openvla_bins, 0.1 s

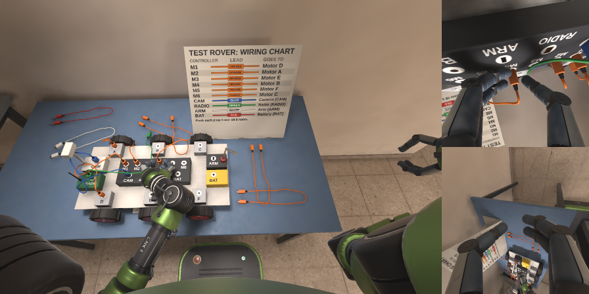R 548 28 631, -20 10 98, 7 99 -8, 24, tips 0 -22 145, 12 20 147, -12 20 146. L -230 62 787, -19 -32 93, -95 -17 -26, 19, tips 0 19 145, 12 -15 145, -12 -19 147. Base. Head -1 60. Camera 1647, 0 -50 -87

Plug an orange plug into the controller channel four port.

128 128 128 128 128 128 49 128 128 128 128 128 128 128 128 128 129 128 124 128 128 128 42 128 128 128 128 126 129 128 128 128 128 128 128 128 128
